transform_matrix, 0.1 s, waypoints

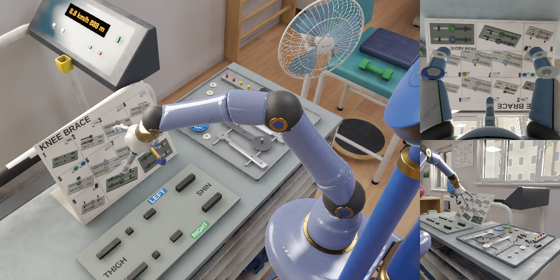R 654 235 195, 54 0 -84, 42 87 27, 142, tips 0 -82 147, 71 41 147, -71 41 147. Base. Camera -87 742 1138, 44 -53 -72, -76 -65 1
matrix: -0.728 0.422 0.540 0.654 0.500 0.866 -0.003 0.235 -0.469 0.268 -0.841 0.195; gripper: 0.142; thumb: 0.000 -0.082 0.147; index: 0.071 0.041 0.147; middle: -0.071 0.041 0.147
base: 0.000 0.000 0.000

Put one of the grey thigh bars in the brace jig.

matrix: -0.727 0.421 0.541 0.653 0.500 0.866 -0.003 0.234 -0.470 0.269 -0.841 0.194
